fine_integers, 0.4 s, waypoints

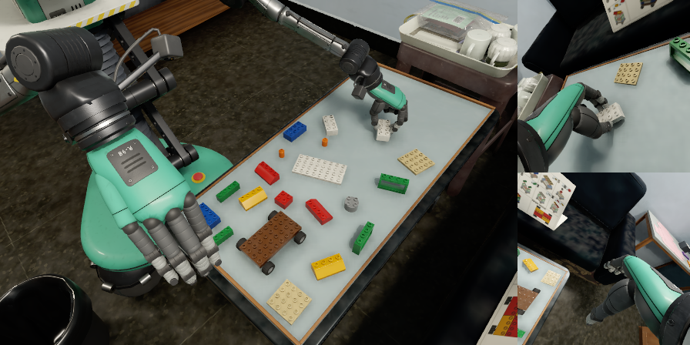R 585 -91 342, 0 0 -100, 100 0 0, 96, tips 15 -12 123, 21 106 124, 4 106 125, -13 107 122, -28 104 102. L 486 533 40, 0 0 -100, -80 -60 0, 21, tips 15 -28 125, 24 -63 126, 7 -64 126, -10 -40 64, -21 -39 58. Camera 837 -145 699, -54 38 -76, 65 76 -8
58506,-9118,34212,-22208,-22212,23,9600,1493,-1193,12310,2112,10562,12425,394,10616,12531,-1256,10666,12164,-2816,10434,10224,48607,53269,4013,-28064,14107,61,2074,1460,-2802,12459,2377,-6338,12569,671,-6415,12563,-971,-4013,6408,-2135,-3891,5795

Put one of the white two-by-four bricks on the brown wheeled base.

58481,-9135,34259,-22211,-22212,9,9600,1493,-1193,12310,2112,10562,12425,393,10616,12531,-1256,10666,12164,-2816,10434,10224,48649,53277,5830,-28058,14108,42,721,1958,-6740,10714,2017,-4147,11764,516,-4377,11650,-963,-4010,5990,-2020,-3989,5443
